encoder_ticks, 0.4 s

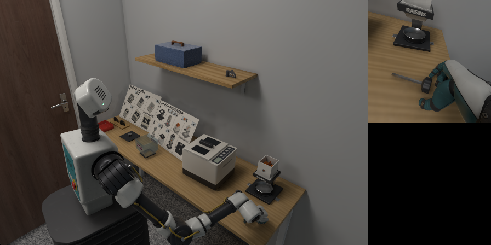R joints 29 26 74 40 -63 7, 594 -370 786, 6 35 -94, 99 -16 0, 40, tips 15 9 124, 15 84 125, 6 43 74, -10 40 66, -21 39 60. Torso joints 318. Base. Camera -196 -887 1804, 52 71 -48, 80 -59 0
2375,2339,2893,2503,1337,2123,40,15,9,124,15,84,125,6,43,74,-10,40,66,-21,39,60,318,0,0,2048

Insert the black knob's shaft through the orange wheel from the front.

2391,2339,2873,2512,1327,2095,27,15,18,124,15,75,125,6,44,73,-10,40,65,-21,39,60,318,0,0,2048
